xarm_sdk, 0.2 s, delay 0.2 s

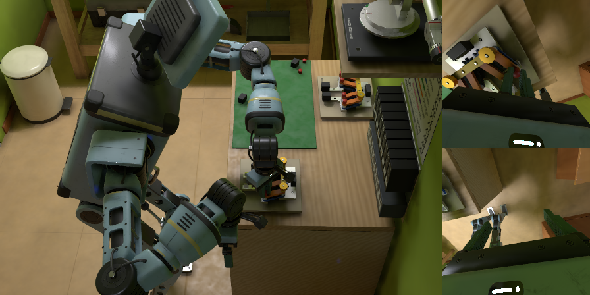R 329 -383 222, 0 0 -100, 0 -100 0, 110. L 420 -106 69, 0 0 -100, -70 -71 0, 14. Base. Camera 417 -1182 1563, -7 64 -76, 100 5 -5
right.set_servo_cartesian([329.2, -383.3, 221.6, -180.0, 0.0, 0.0])
right.set_gripper_position(850)
left.set_servo_cartesian([419.6, -105.7, 69.2, 179.9, -0.3, -44.8])
left.set_gripper_position(106)
base.move(0.0, 0.0, 0.0)

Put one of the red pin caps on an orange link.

right.set_servo_cartesian([328.9, -383.2, 221.5, -180.0, 0.0, 0.0])
left.set_servo_cartesian([419.6, -105.9, 65.4, 180.3, -0.1, -44.8])
left.set_gripper_position(222)
base.move(-0.1, 0.1, 0.0)
